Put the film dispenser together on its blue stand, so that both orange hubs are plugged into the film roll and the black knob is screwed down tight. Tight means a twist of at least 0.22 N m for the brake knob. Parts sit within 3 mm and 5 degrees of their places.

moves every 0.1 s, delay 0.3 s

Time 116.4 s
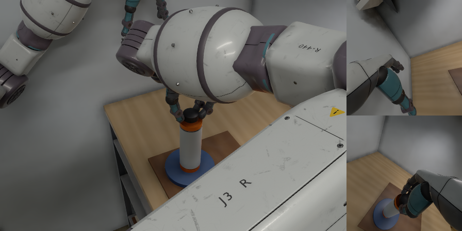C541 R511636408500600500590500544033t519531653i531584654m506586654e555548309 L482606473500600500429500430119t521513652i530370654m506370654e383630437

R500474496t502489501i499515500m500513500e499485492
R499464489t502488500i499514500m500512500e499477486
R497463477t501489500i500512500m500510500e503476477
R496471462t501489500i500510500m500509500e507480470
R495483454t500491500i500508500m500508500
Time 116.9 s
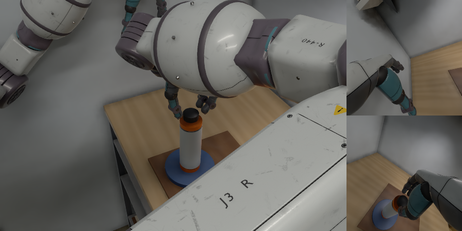C541 R511629407500600500590500544054t520522653i530596654m506596655e555543306 L482606473500600500429500430119t521513652i530370654m506370654e383630437

R495489455i500504500m500505500
R496494463m500502500
R496497474
R497498485e501494490
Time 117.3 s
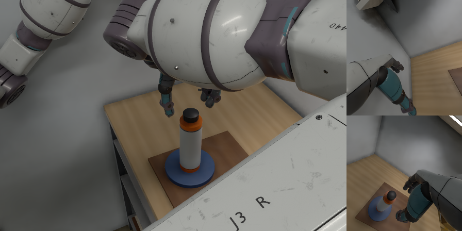C541 R509618391500600501590499544078t521510653i530608654m506608655e558537293 L482606472500600500429500430119t521513652i530370654m506370654e383630437

Re499494496
R500500499
hold
hold
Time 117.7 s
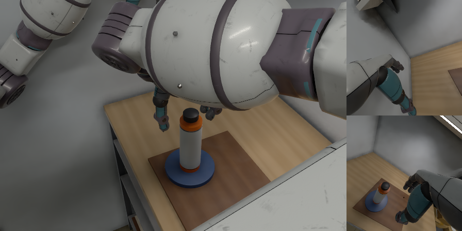C541 R507617382500600501590499544080t521508653i530608654m506608655e560535288 L482606472500600500429500430119t521513652i530370654m506370654e383631437

R500500500
hold
hold
hold
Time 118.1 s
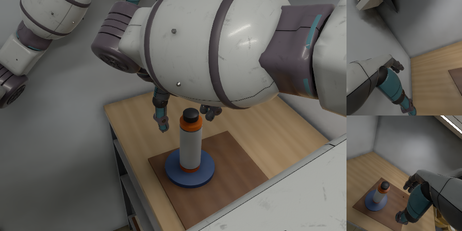C541 R507616381500600500590500544080t521508653i530608654m506608655e559535287 L482606472500600500429500430119t521513652i530370654m506370654e383630437

hold
hold
hold
hold
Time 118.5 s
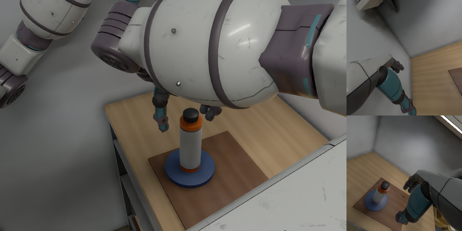C541 R507616381500600500590500544080t521508653i530608654m506608655e559535287 L482606472500600500429500430119t521513652i530370654m506370654e383630437

hold
hold
hold
hold
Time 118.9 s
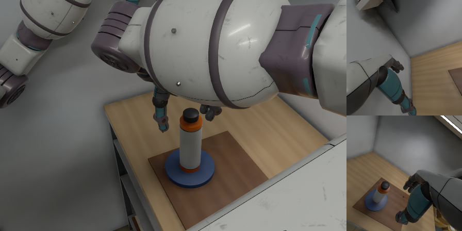C541 R507616381500600500590500544080t521508653i530608654m506608655e559535287 L482606472500600500429500430119t521513652i530370654m506370654e383630437

done
